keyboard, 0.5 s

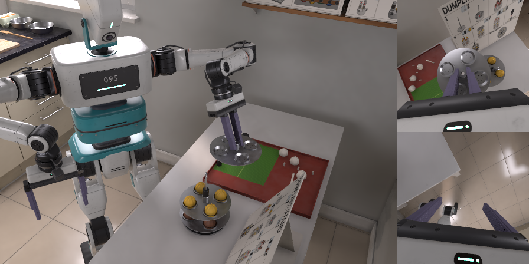R -403 820 786, 0 100 0, -89 0 -45, 128. L 140 713 980, 28 91 -32, -76 0 -65, 22. Base. Camera 1758, 1 56 83, 100 -2 0

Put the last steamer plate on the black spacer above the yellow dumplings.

L> a70 f2 s64 x7
